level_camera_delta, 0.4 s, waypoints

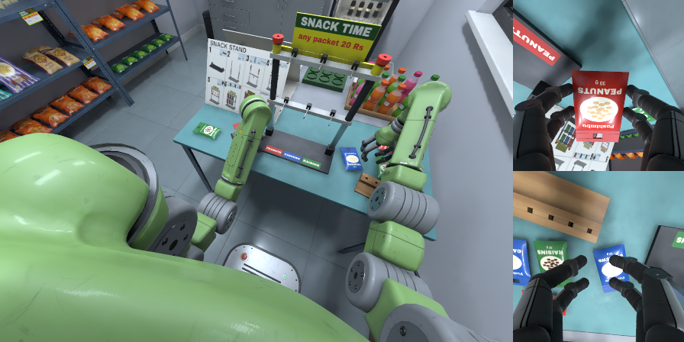R 449 541 389, -1 100 0, -97 -1 23, 30, tips 19 -23 147, 18 23 146, -18 23 146, -18 -22 147. L -38 556 491, -14 90 42, -93 3 -38, 70, tips 18 44 147, 18 -42 147, -18 -42 147, -18 44 147. Base. Camera 642, 0 86 51, 100 0 0

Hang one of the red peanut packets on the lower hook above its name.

R500500500500500500499t500500500i500500500r500500500 L537485477536536504485t500495500i500509500m500509499r500491500 B500500500
